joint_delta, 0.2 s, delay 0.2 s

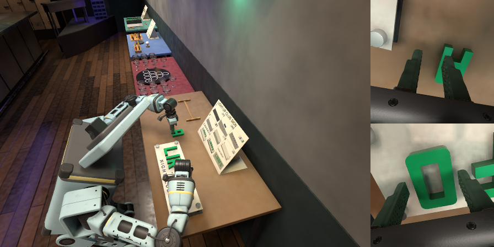R joints 117 40 -77 112 92 -101 72, 468 -168 82, 0 0 -100, 0 100 0, 67. L joints 123 57 -83 100 94 -99 46, 518 326 99, 0 -1 -100, -5 100 -1, 28. Torso joints 362. Base. Camera 336 -753 1018, 20 76 -62, 96 -27 -2

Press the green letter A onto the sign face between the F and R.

R505499504498507494500500 L465538497436469526399500 B500500500
